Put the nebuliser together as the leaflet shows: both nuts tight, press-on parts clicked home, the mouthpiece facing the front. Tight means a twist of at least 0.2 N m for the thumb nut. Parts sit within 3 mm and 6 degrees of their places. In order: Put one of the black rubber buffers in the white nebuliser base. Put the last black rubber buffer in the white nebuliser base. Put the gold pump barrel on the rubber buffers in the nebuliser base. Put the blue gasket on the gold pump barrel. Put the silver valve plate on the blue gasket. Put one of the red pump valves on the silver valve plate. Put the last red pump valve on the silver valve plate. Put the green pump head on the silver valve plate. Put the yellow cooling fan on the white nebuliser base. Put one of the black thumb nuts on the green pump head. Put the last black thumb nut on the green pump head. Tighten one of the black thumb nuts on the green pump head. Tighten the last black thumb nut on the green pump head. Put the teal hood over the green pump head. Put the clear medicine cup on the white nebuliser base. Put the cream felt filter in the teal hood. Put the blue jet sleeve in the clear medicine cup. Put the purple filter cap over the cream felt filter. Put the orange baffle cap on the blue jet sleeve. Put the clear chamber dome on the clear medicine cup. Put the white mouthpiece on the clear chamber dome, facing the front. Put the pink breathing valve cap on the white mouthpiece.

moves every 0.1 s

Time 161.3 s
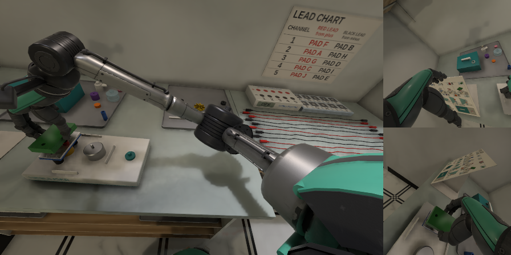C542 R419569309498600498400498501045t515516624i523576626m507576626r489543556l478542551e521554314 L373504299500600500550500413096t515512623i521394624m504394625r487393622l472396602e384508211 E469533

R500505500
R500505500
R500505500
R500505500
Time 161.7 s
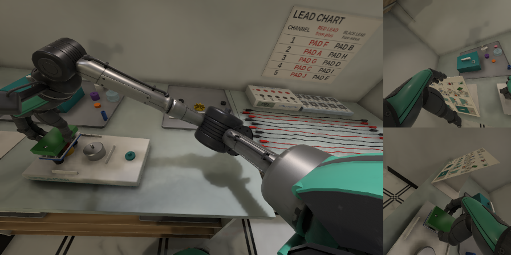C542 R419571309498600499400498501045t515516624i524576625m506576625r490543556l478542551e522555313 L373504299500600500550500413096t515512623i521394624m504394625r487393622l472396602e384508211 E469533

R501504500
R501504500
R500503499
R500503499
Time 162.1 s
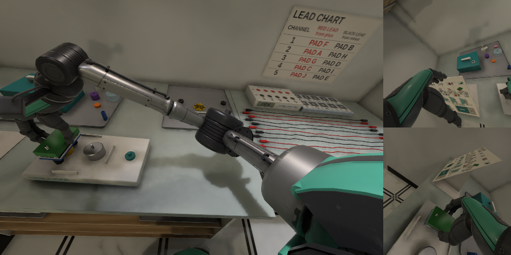C542 R419573309498600499400498501045t515516624i524576625m506576625r490543556l478542551e522556313 L373504299500600500550500413096t515512623i521394624m504394625r487393622l472396602e384508211 E469533

R500502500
R500503500
R500503500
R500503500
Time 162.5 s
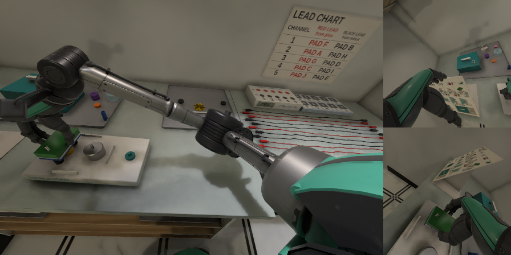C542 R418574309498600499400498501045t515516624i524575625m506576625r490543556l478542551e522556313 L373504299500600500550500413096t515512623i521394624m504394625r487393622l472396602e384508211 E469533

R501503500
R501505500
R500500500
R500499500
hold
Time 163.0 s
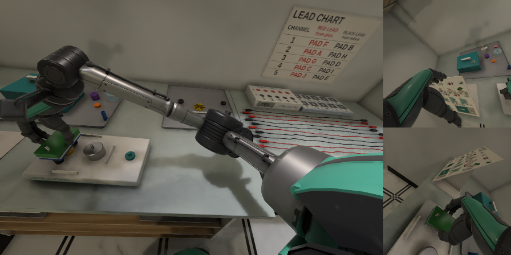C542 R419574309498600498400498501043t515517624i524575625m506575625r490543556l478542551e522556313 L373504299500600500550500413096t515512623i521394624m504394625r487393622l472396602e384508211 E469533

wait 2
Rt502518497m500491498
Rt501512498i499495499m500494499
Rt500502500i500499500m500499500
Rt499500500i500501500m500501500
Rt500499500i500501500m500501500
Rt500499500i500502500m500502500
Rt500498500i500502500m500502500
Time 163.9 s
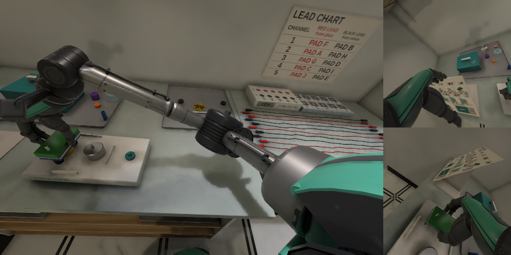C542 R419574309498600499400498501050t515513624i524578625m506578625r490543556l478542551e522556313 L373504299500600500550500413096t515512623i521394624m504394625r487393622l472396602e384508211 E469533

Rt500494500i500507500m500507500r500498502l500499502
Rr500499503l500499503
Rt500497500r500498507l501498506
Rr500500504l500499504
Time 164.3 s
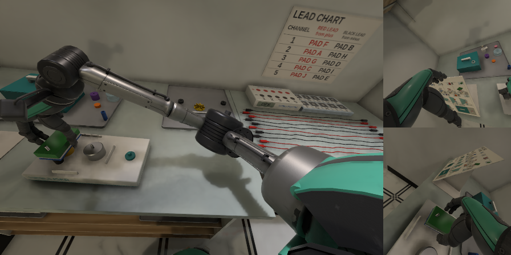C542 R419574309498600499400498501061t515508624i524584625m506584625r490541561l478540555e522556313 L373504299500600500550500413096t515512623i521394624m504394625r487393622l472396602e384508211 E469533

R501495500m500501500r500499503l500500503
R501483499r500500502l500500502
R504468502
R512456508500502500500r500500502
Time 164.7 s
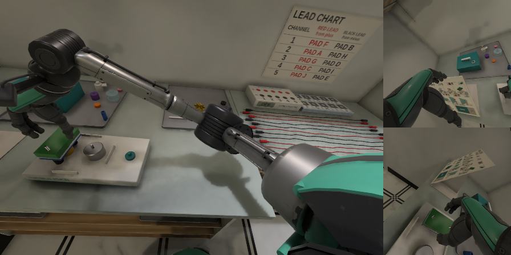C542 R420565310498600499400498501061t515509624i524584625m506585625r490541563l478540558e521554314 L373504299500600500550500413096t515512623i521394624m504394625r487393622l472396602e384508211 E469533

R524457518500505500500r500500502l501500501
R539473529500507499500
R549491537500508499500l500500501
R553502540500509499500r500499501l500499501
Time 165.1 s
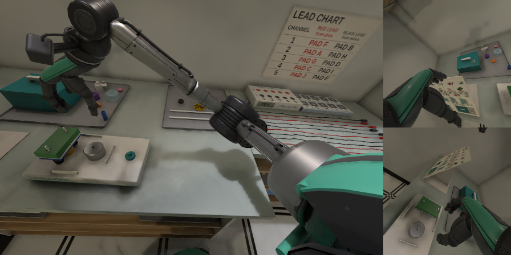C542 R436556323498600499401498511061t515509624i524584625m506585625r490541565l478540559e531550318 L373504299500600500550500413096t515512623i521394624m504394625r487393622l472396602e384508211 E469533

R553508540500510499500
R553510540500510499500
R551510539500510499500e546503501
R548508537500508499500e542500499
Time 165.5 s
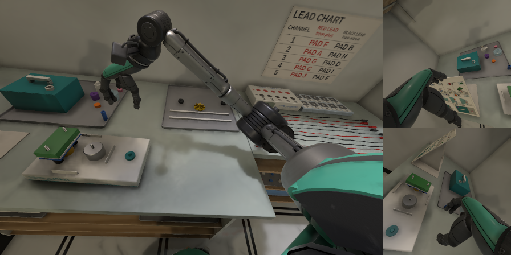C542 R457560339499600500403499525061t515509624i524584625m506585625r490540566l478539560e551553319 L373504299500600500550500413096t515512623i521394624m504394625r487393622l472396602e384508211 E469533

R542507532500506499500
R531506524500504499500
R520504515
R509501507
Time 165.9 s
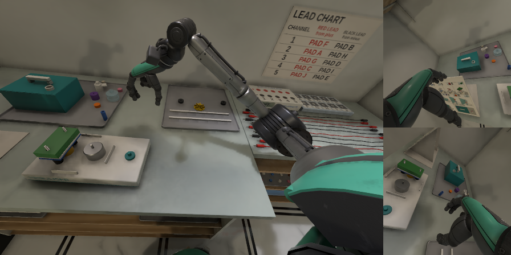C542 R469562348499600499405500530061t515509624i524584625m506585625r490540566l478539560e562553318 L373504299500600500550500413096t515512623i521394624m504394625r487393622l472396602e384508211 E469533

hold
hold
hold
Ri499501500
Rt500496500i498505501m499491498
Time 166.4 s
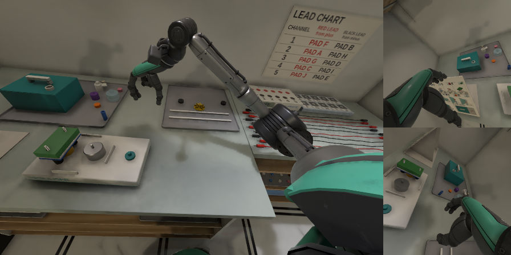C542 R469562348500600500405500530061t515509624i524585625m506585625r490540566l478539560e562553318 L373504299500600500550500413096t515512623i521394624m504394625r487393622l472396602e384508211 E469533

Rt500489501i495512501m499474485
Rt500483499i494514500m499464467
Rt500483498i494512498m501469456
Ri496510498m501485466
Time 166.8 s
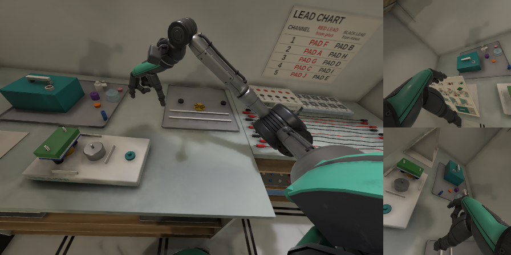C542 R469562348500600500405500530068t515491624i517601625m505545586r490540566l478539560e562553318 L373504299500600500550500413096t515512623i521394624m504394625r487393622l472396602e384508211 E469533

hold
Rm500499494
hold
hold
Rm500500499
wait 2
